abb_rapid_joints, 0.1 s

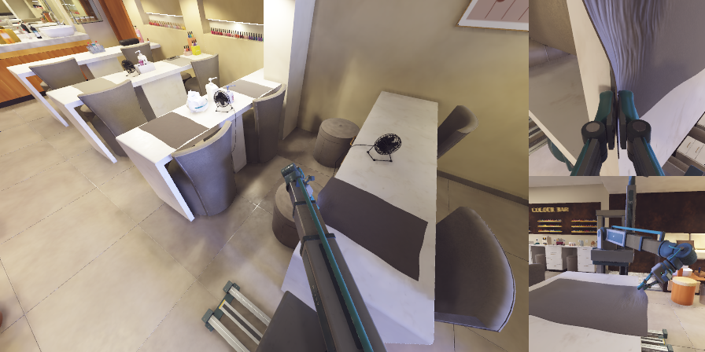R joints -40 82 122 101 -35 -112 38, 559 274 15, -3 -72 -70, -2 -70 72, 2. Torso joints 545. Base. Camera 20 214 774, 56 38 -74, 56 -83 0
MoveAbsJ [-40.3,81.5,122.0,100.8,-34.8,-112.0,37.5], vmax, fine, tool0;
g_MoveTo 2.0;
Set_torso [544.6];
Set_base [0.0,0.0,0.0];

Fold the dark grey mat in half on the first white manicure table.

MoveAbsJ [-40.0,82.3,119.6,98.4,-34.4,-112.0,37.1], vmax, fine, tool0;
g_MoveTo 0.0;
Set_base [0.0,-0.2,0.0];
